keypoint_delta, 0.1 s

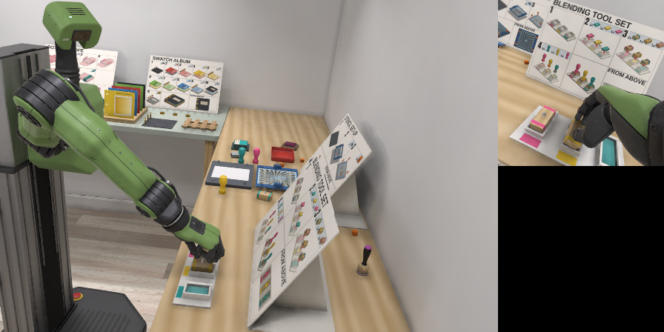R -53 616 877, 2 96 29, 100 -1 -5, 16, tips 16 31 123, 23 63 125, 6 62 125, -10 42 59. Base. Camera 675, 4 39 92, 100 -10 0

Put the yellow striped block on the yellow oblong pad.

R498477497488493516504494520t499495501i500506500m500506500r500499503
